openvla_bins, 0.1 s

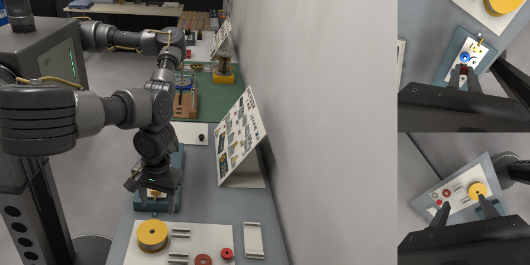R -106 187 792, -4 84 54, -95 -21 25, 66. L -131 121 1091, -4 84 55, -96 11 -25, 17. Camera 1705, 4 -84 -54

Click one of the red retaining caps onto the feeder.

128 128 128 128 128 128 154 128 134 131 128 128 128 1
